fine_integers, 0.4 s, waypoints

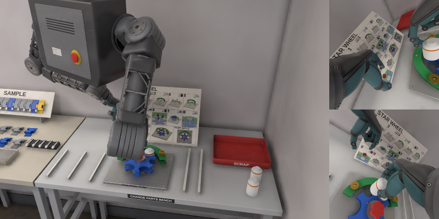R 168 -72 140, 0 0 -100, 96 29 0, 37, tips 15 20 124, 24 71 125, 7 73 125, -10 42 56. L 219 81 141, 0 0 -100, -94 35 0, 34, tips 15 -13 125, 15 -81 126, 6 -44 74, -10 -40 66. Base. Camera -622 -822 860, 70 53 -48, 60 -80 0
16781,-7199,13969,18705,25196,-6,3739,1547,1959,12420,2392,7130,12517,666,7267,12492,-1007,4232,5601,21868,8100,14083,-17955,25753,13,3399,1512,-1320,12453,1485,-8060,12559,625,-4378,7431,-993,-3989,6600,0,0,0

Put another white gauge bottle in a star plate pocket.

15951,-5919,12131,18342,25487,-42,2279,1644,3740,12031,2275,6196,12329,635,6315,12228,-1004,4197,5654,21907,8073,14088,-17954,25752,-5,3374,1512,-1344,12453,1525,-8057,12560,626,-4379,7441,-992,-3988,6609,-8,4,-2
